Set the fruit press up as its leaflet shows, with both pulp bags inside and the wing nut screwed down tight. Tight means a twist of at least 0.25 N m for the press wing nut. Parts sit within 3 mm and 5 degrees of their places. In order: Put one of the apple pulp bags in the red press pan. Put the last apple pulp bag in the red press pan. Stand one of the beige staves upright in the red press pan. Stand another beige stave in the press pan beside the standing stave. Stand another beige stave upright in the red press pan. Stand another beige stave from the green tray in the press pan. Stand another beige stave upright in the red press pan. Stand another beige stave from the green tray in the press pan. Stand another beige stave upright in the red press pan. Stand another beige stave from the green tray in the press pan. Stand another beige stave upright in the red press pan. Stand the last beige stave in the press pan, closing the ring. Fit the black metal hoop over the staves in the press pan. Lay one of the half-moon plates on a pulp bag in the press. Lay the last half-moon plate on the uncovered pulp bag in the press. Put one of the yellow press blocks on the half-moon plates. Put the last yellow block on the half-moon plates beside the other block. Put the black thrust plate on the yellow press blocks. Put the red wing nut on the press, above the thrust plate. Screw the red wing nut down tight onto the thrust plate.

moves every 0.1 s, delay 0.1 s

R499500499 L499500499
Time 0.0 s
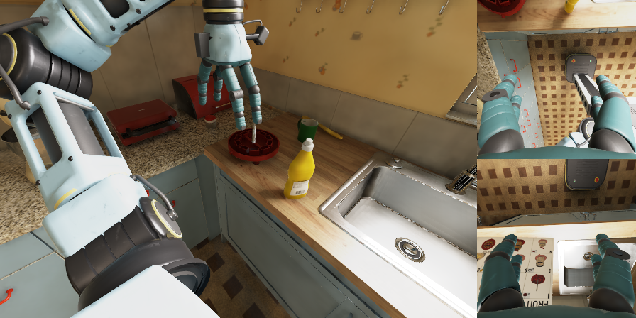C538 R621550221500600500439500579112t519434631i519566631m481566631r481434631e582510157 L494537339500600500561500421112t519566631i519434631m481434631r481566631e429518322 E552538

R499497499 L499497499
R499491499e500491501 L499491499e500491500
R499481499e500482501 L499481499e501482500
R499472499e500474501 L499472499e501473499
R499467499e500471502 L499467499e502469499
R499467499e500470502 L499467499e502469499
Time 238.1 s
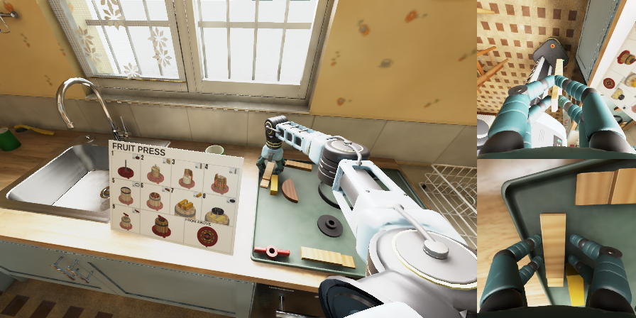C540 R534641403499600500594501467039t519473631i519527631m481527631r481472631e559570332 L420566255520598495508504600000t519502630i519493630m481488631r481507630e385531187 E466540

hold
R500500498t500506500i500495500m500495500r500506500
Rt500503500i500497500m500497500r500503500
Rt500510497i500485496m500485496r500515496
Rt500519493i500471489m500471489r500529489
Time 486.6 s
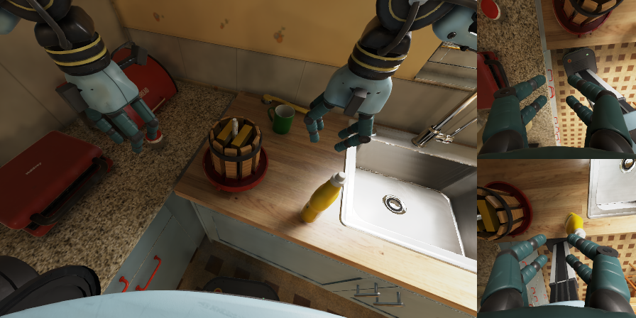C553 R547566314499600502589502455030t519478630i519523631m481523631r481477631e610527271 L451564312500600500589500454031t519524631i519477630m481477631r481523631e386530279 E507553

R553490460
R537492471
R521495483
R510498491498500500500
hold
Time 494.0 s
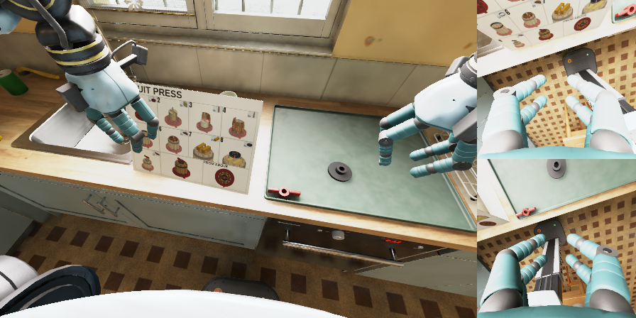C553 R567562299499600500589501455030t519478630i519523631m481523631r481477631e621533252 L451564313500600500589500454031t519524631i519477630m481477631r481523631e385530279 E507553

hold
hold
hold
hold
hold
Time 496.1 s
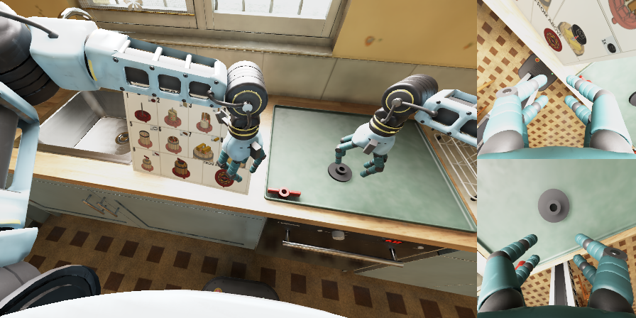C553 R583613332499600498580499439054t519465630i519535631m481535631r481464631e618548265 L505601318498600499575502566027t519522631i519478631m481479631r481521631e432526308 E507553

R506520512 L570549504502454498500
R502509505 L562543504501459498500
L547532502501469498500
L533522502501478498500
R498499500 L518512501502487498500
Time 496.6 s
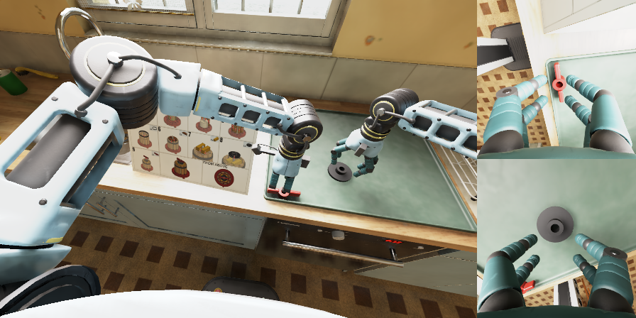C553 R586623338500600499577500437054t519465630i519535631m481535631r481464631e615551269 L531620321499600499525501597027t519522631i519478631m481478631r481521631e461538309 E507553

hold
hold
hold
L499500499500500500500
hold
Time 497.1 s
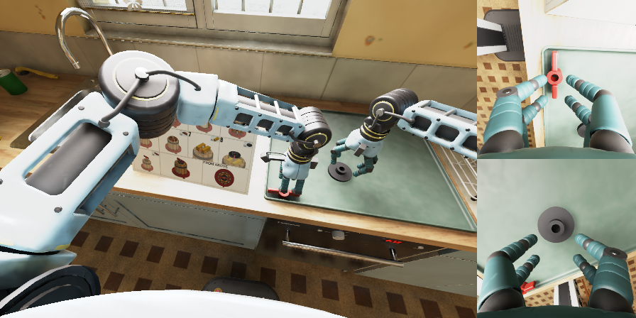C553 R586623338500600500577500437054t519465630i519535631m481535631r481464631e615551269 L536623321500600500514500599027t519522631i519478631m481478631r481521631e466541307 E507553

hold
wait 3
R498499499 L497499499
hold
L497499499
R498499499
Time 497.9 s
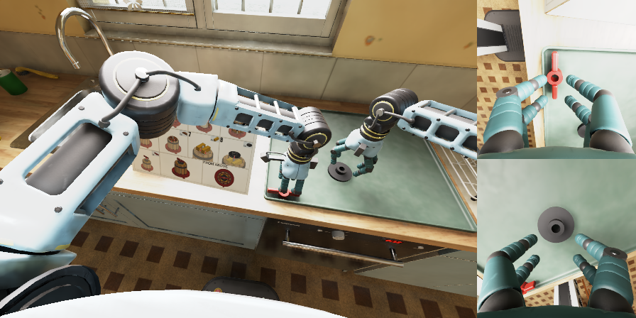C553 R586623338500600500577500437054t519465630i519535631m481535631r481464631e615551269 L536624321500600500514500599027t519522631i519478631m481478631r481521631e465541307 E507553

hold
hold
R499507499
R499515499
R499525499501500500500
R498529499
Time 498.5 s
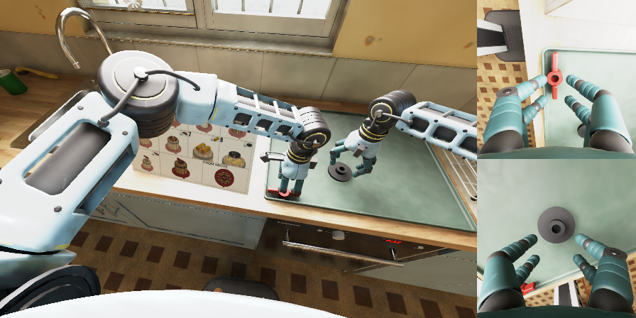C553 R586625338500600500577500437054t519465630i519535631m481535631r481464631e614551270 L536623321500600500514500599027t519522631i519478631m481478631r481521631e465541308 E507553

R498529498
R499525498t500506500i500494500m500494500r500506500
R499516499t500512500i500488500m500488500r500512500
R499509499t500512500i500488500m500488500
Rt500511500i500488500m500488500r500511500
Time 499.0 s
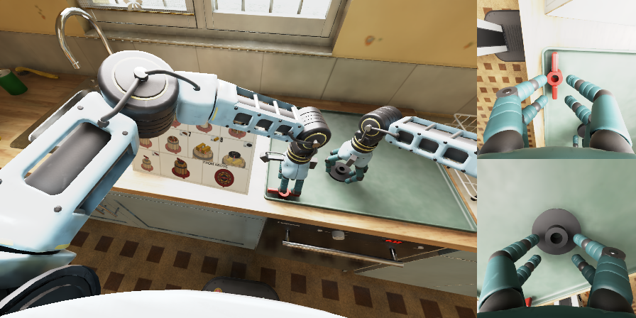C553 R586635338500600500577500437045t519470631i519531631m481531631r481469631e613555271 L536623321500600500514500599027t519522631i519478631m481478631r481521631e465540308 E507553

Rt500511500i500488500m500488500r500511500
Rt500503499i500494498m500494498r500505499
Rt500511496i500480492m500483493r500517494
Rt500520491i500467483m500473485r500527486
Rt500523489i500464481m500472484r500528484
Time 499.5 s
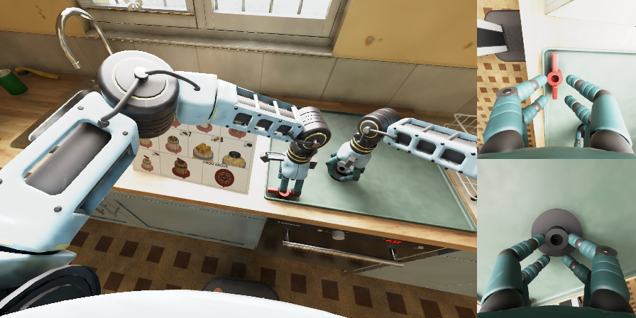C553 R586636338500600500577500437028t519478631i519522631m481515629r481483629e613556271 L536623321500600500514500599027t519522631i519478631m481478631r481521631e465541308 E507553

Rt500526489i500462480m500480488r500521488
Rr500519489
hold
hold
L499508499
L499517499
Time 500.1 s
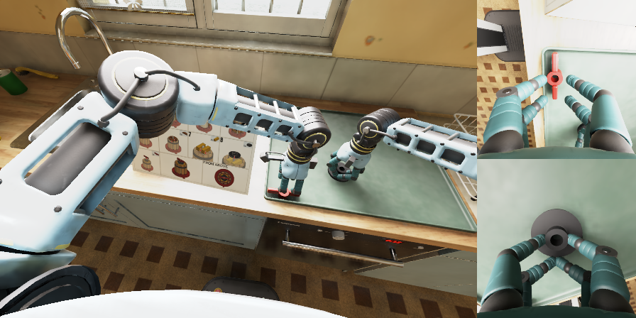C553 R586636338500600500577500437026t519479630i519521630m481504625r481494625e613556271 L536623321500600500514500599027t519522631i519478631m481478631r481521631e465541308 E507553

L499524499
L499526499
L499524499
L499521499
L499514499
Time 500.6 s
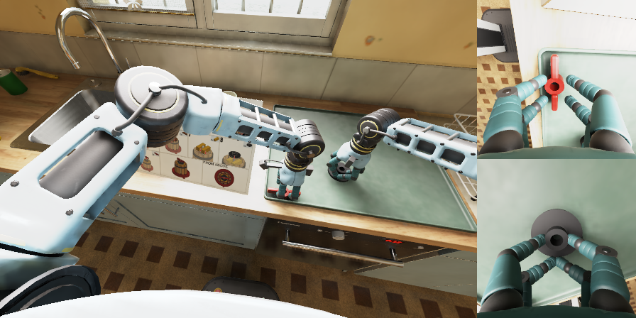C553 R586636338500600500577500437026t519479630i519521631m481504625r481494625e613556271 L536633321500600500514500599027t519522631i519478631m481478631r481521631e467545307 E507553

L499507500
L499502504
L500500508
L500500508
hold
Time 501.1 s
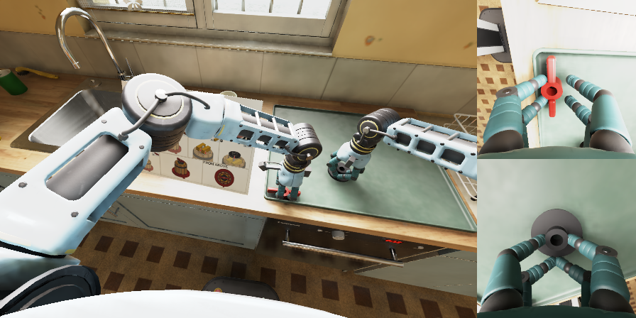C553 R586636338500600500577500437026t519479630i519521630m481504625r481494625e613556271 L536635323500600500514500599028t519522631i519478631m481478631r481521631e468548307 E507553

L499503501i500501500
L499505498t500495500i500505500m500505500r500495500
L499506497
Lt500495500i500505500m500505500r500495500
Lt500495500i500506500m500505500r500495500
